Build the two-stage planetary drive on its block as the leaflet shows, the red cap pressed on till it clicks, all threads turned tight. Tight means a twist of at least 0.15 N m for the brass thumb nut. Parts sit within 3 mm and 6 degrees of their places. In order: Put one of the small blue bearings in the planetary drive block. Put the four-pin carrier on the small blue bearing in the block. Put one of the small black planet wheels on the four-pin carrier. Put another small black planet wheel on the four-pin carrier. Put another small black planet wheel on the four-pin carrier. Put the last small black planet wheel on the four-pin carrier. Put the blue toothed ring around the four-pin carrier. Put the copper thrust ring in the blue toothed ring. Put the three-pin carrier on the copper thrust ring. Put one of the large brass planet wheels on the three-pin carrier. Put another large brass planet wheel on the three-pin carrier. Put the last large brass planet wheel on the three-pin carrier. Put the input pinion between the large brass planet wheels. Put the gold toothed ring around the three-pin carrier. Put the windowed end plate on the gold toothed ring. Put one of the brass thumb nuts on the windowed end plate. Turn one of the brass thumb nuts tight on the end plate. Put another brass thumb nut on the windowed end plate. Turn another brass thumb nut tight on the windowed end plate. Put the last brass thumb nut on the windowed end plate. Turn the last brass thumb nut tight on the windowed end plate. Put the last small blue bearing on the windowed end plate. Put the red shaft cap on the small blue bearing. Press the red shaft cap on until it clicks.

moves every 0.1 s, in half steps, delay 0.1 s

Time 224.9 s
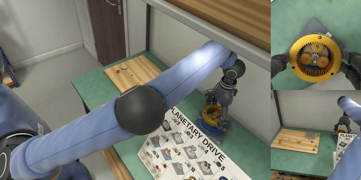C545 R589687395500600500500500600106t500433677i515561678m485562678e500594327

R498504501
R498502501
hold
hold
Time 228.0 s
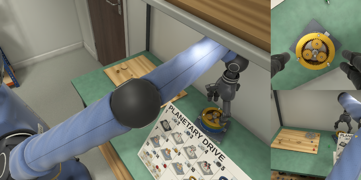C545 R589679395500600500501500600114t500431676i515567678m485567678e498591330

hold
R496482501t500495500i500505500m500506500
R495466503
R487464517500496500500t500496500
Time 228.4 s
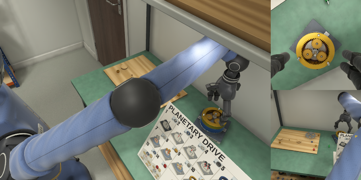C545 R589676395500600500501500600121t500427676i515570678m485571678e497590331

R476474532498494499500
R458494554498490499500
R447512572500486500500i500501500e500500515
R440524580500484500500e502502515
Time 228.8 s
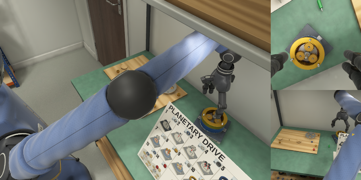C545 R582675405500600500494500600123t500426676i515572678m485573678e495588334

R440524582500484500500e504506520
R439524584502484501500e505508525
R440522582502484501500e505508526
R440522582502486501500e505508531
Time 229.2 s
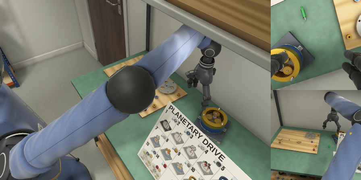C545 R569680422500600499482501598124t500426676i515572678m485573678e495588339

R440522582502486501500
R440524582502484501500
R440524582500484500500
R440522580500484500500e503510547
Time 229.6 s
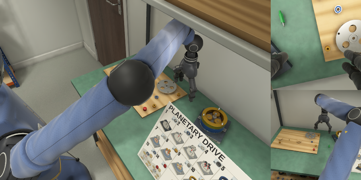C545 R557686439500600499471501596124t500426676i515572678m485573678e495589347

R440522582502484501500e500508548
R440522580502486501500e500510548
R444522575502486501500
R457514558502488501500
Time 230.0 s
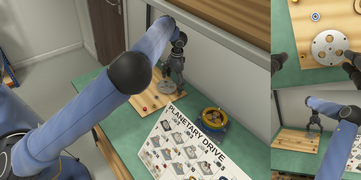C545 R545691456500600500461501592124t500426676i515572678m485573678e494590357

R470508537
R485502516500498500500
R494500506
hold
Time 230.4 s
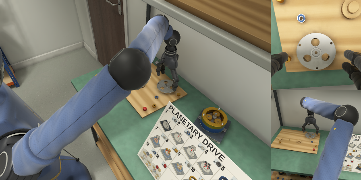C545 R542693461500600499458501591124t500426676i515572678m485573678e494591361

hold
R498510499
R498526501
R498538501
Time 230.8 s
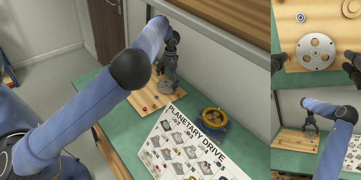C545 R542696461500600500458500591124t500426676i515572678m485573678e495592361

R498540501
R498532499e515518498
R498520499e509512499
R496506499e506508500
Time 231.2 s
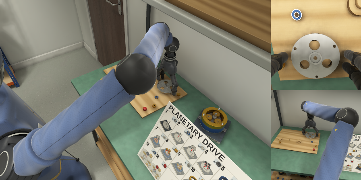C545 R542703461500600500458500591124t500426676i515572678m485573678e498595360

Re504508501
hold
hold
R499498502
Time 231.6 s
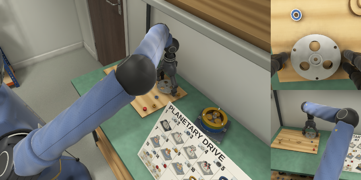C545 R542703461500600500458500591124t500426676i515572678m485573678e498596360

R501500502
hold
R498498499
hold
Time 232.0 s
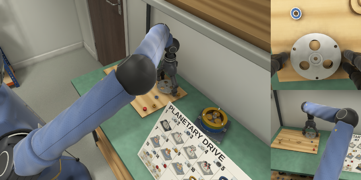C545 R542704461500600500458500591124t500426676i515572678m485573678e498596361

hold
R498498501t500505500i500496500m500495500
hold
Rt500505500i500496500m500495500
Ri500495500m500494500
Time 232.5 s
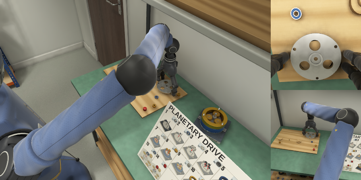C545 R542704461500600500458500591117t500430676i515570678m485569678e498596360

Rt500502500i500495500m500494500
Ri500495500m500494500
Rt500503500i500495500m500494500
Rt500498500i500494500m500499500
Ri500494500
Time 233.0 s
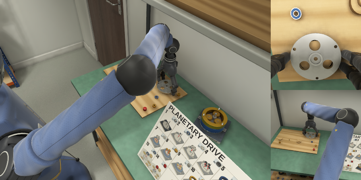C545 R542704461500600500458500591110t500432676i515565678m485564678e498596360

Ri500494500
Rt500506501i500496501m500495501
Rt500517501i500489501m500488501
Rt500527500i500482500m500481500
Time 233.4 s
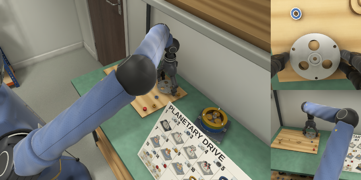C545 R542704461500600500458500591108t500432677i515563678m485562678e498596360

Rt500528500i500479500m500479500
Rt500527499i500478499m500478499
Rt500527499i500477499
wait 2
R498494499
R498490499
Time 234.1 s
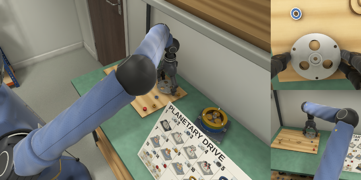C545 R542703461500600500458500591106t500433677i515562678m485562678e498596360

R498482501
R498472499
R503454490500498500500
R513440477500496500500
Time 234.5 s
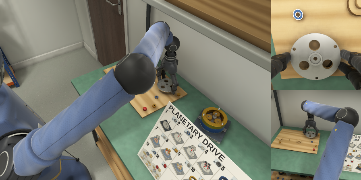C545 R543698460500600500458500591106t500433677i515562678m485562678e496594360

R534444452500492500500e487476473
R549458429500488500500e493480460
R557470415500488500500e497486453
R560472414500488500500e496490457
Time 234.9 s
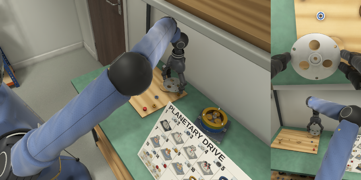C545 R552690447500600500451499587106t500433677i515562678m485562678e494589351

R560470414498486499500
R560470414498486499500
R558470413498486499500
R558472413499488498500e496492472
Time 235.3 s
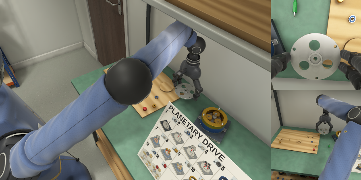C545 R565684429499600500442499582106t500433677i515562678m485562678e493586342

R558470413499488498500e494490477
R558470413498488499500
R560470414498486499500e509508484
R557472415498486499500e519522479
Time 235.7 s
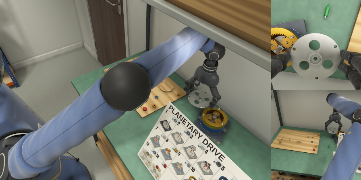C545 R578679410499600501435499576106t500433677i515562678m485562678e492585336

R554474418499488498500e525528480
R546480430499490498500e522526488
R530496455498494499500e521524494
R513514477498496499500
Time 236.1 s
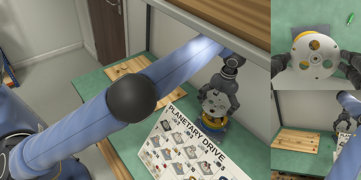C545 R588676396500600501430499571106t500433677i515562678m485562678e496589331

R502514494
R498502499
hold
hold
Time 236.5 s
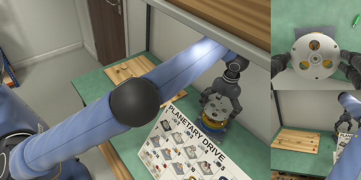C545 R589678395500600500429500570106t500433677i515562678m485562678e497590330

R498508499
R498518499
R498524499
R498520501
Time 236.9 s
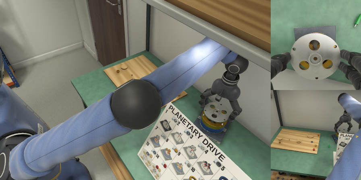C545 R589682394500600500429500570106t500433677i515562678m485562678e498592329

R498510501
hold
hold
R496502501
R496506501
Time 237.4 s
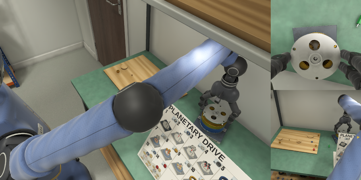C545 R589683395500600500429500570106t500433677i515562678m485562678e499593328

R498508501
R498506501
hold
hold
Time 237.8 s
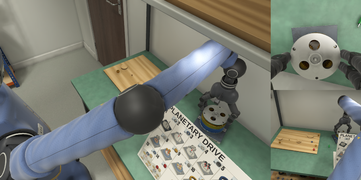C545 R589686395500600500429500570106t500433677i515562678m485562678e500594327

hold
hold
R498502499
R498508499
R498510501
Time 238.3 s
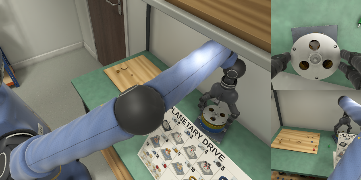C545 R589687395500600500429500570106t500433677i515562678m485562678e500594326

R498508501
hold
hold
R496500499t500520500i500483500m500484500
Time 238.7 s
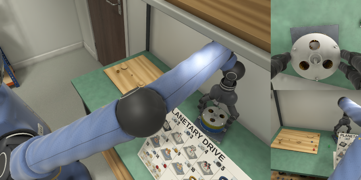C545 R589688395500600500429500570106t500434677i515562678m485562678e501595326

Rt500507500i500494500m500494500
Rt500499500i500501500m500501500
Rt500498500i500502500m500502500
R498498501t500497500i500503500m500503500
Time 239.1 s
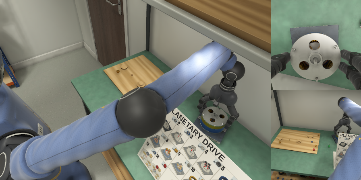C545 R589689395500600500429500570110t500431677i515564678m485564678e501595326

Rt500496500i500504500m500504500
Rt500497500i500505500m500505500
Rt500499500
Rt500501500i500502500m500502500
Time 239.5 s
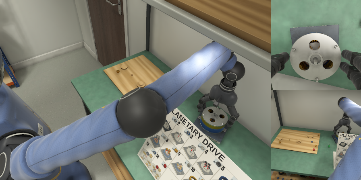C545 R589689395500600500429500570118t500428677i515569678m485569678e501595326

hold
R498494501t500501500
R498478501
R498460501
R496450501
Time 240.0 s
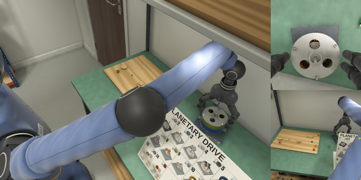C545 R589685395500600500429500570117t500430677i515569678m485569678e500594327

R498452499
R498470499
hold
hold
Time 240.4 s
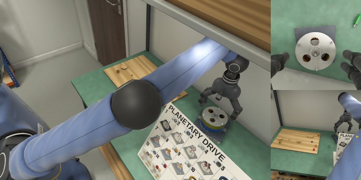C545 R589679395500600500429500570117t500430677i515569678m485569678e498591329

hold
hold
R496484501t500508500i500491500m500491500
R496472501t500512500i500487500m500487500
R494464506500496500500i500487500m500487500
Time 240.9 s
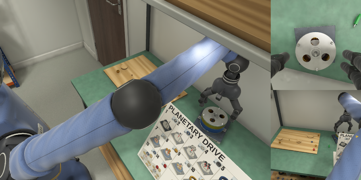C545 R589678395500600500429500570109t500433677i515565678m485565678e497590330

R490468512500492500500t500507500i500487500m500487500
R485480521498488499500t500504500i500487500m500487500
R481496528498482499500t500504500i500487500m500488500
R477508533500480500500t500507500i500488500m500488500
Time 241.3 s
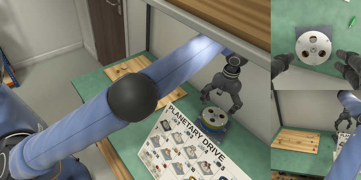C545 R587673398500600500424500565084t500442677i515549678m485549678e495588334

R478510531500480500500t500508500i500488500m500488500
R478510531500478500500t500511500i500488500m500488500
R477510533500478500500t500512500i500488500m500488500
R477510535500478500500t500512500i500488500m500488500
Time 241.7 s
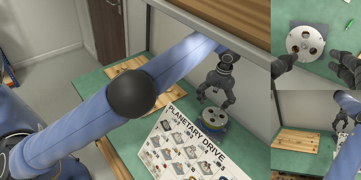C545 R583676404500600500415500552060t500452677i515535678m485535678e495588335

R477510533500480500500t500512500i500490500m500490500
R477510533502480501500t500512500i500496500m500495500
R477510533502478501500t500512500i500497500m500497500e500502513
R477510533500478500500t500504499i500497499m500497499
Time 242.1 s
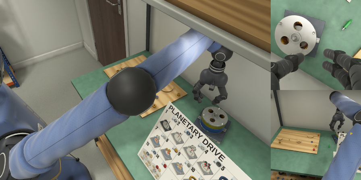C545 R579679411500600500408500539035t500467677i515525678m485525678e495588337

R477508533500480500500t500516495i500485496m500485496
R477510533500480500500t500502500i500499500m500499500
R480510532500478500500t500516495i500490497m500490497
R479510533501478498500t500497502i500507502m500507502
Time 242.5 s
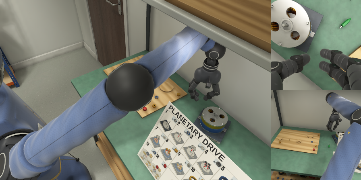C545 R575681418500600499403500524018t500477675i515518676m485518676e494587341

R477510533502480499500t500497502
R476510530502480501500
R478510531500480500500
R477510535500478500500
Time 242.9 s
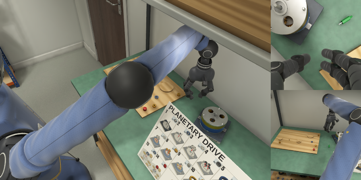C545 R571684424500600500400500509024t500476676i515523678m485523678e494587343

R477510535500478500500
R478510531500480500500
R478510531500480500500
R477510533500478500500e515520513
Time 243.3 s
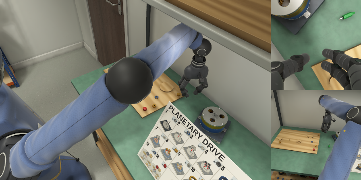C545 R567687431500600500400500494025t500475677i515523678m485523678e493587346

R477510533500478500500
R480512532502480501500
R477510533502480501500
R477510533500478500500
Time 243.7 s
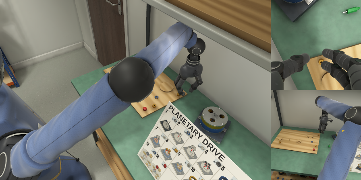C545 R563690438500600500402500478025t500475677i515523678m485523678e495589349

R477510533500478500500
R481508530500482500500
R483506522500486500500
R490502514500492500500
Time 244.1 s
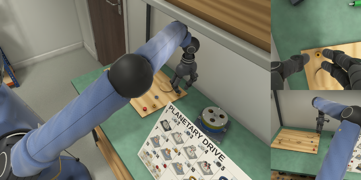C545 R559692444500600500407500464025t500475677i515523678m485523678e494589353

hold
hold
R498498499
R498500499
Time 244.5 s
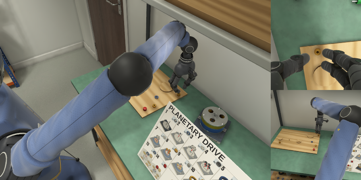C545 R558693445500600500407500462025t500475677i515523678m485523678e494589354

R496512499e519520493
R494526498e531536487
R496540499
R496544501
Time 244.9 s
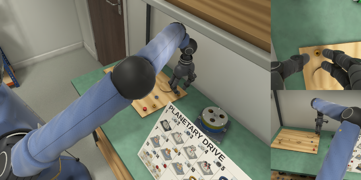C545 R558697445500600500407500462025t500475677i515523678m485523678e499594351

R496532501
R498520499
R498508499
R498502501
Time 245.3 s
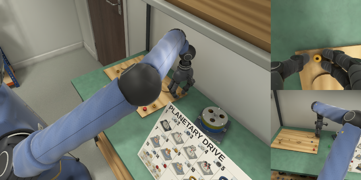C545 R558704445500600500407500462025t500475676i515523678m485523678e501597351

hold
hold
R498502501
R498504501
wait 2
R498500501t500504500i500496500m500496500
R498498501
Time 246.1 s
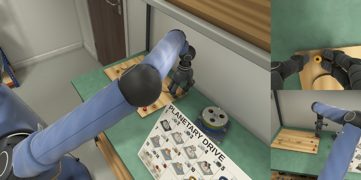C545 R558704445500600500407500462025t500476676i515523678m485523678e501597351

R496496501t500504500
Rt500505500i500496500m500496500
Rt500505500i500496500m500496500
Rt500505500i500496500m500496500
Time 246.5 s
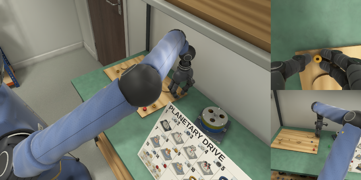C545 R558703445500600500407500462015t500481677i515518678m485518678e501597351

Rt500505500i500496500m500496500
Rt500505500i500496500m500496500
Rt500501500i500501500m500501500
Rt500505498i500497499m500497499
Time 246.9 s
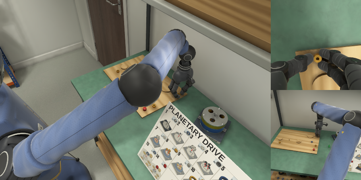C545 R558703445500600500407500462009t500484677i515516678m485515678e501597351

Rt500510495i500493497m500494497
Rt500513494i500489496m500490496
hold
R498494499t500512495m500491497
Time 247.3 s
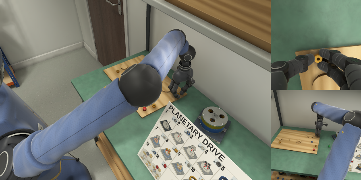C545 R558704445500600500407500462006t500486676i515515678m485514677e501597351

R498490499
R498484501
R498476499500498500500
R506468494500488500500
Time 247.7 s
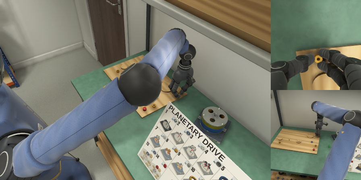C545 R558701445500600500408500462005t500487675i515515678m485514677e500595351

R515462484501476498500
R525464472500462500500
R533470462500448500500e494490494
R538476457498442499500e501500490
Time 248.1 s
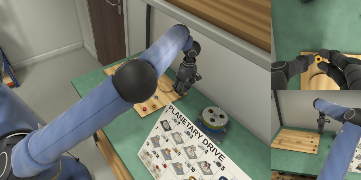C545 R563694440500600500421500439005t500487675i515515678m485514677e497592349

R539476455499440498500
R538476457500440500500e500500494
R538474459500440500500e503504497
R538478459498442499500e499500502
